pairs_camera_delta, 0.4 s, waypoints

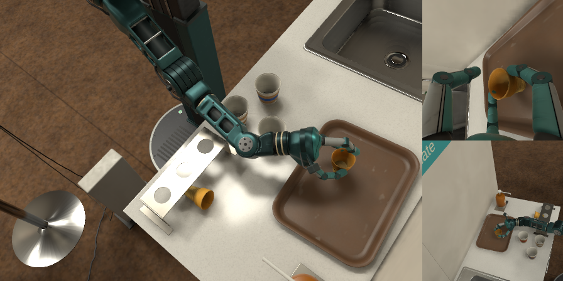R 339 41 871, 95 24 21, -30 40 87, 56, tips 0 -33 152, 33 19 153, -33 19 153. Camera 1830, -17 -48 -86

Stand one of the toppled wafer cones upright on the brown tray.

position x=+1 y=+1 z=+2 grip=+13 thumb thumb_x=+0 thumb_y=-13 thumb_z=+1 index index_x=+7 index_y=+4 index_z=+0 middle middle_x=-7 middle_y=+4 middle_z=+0
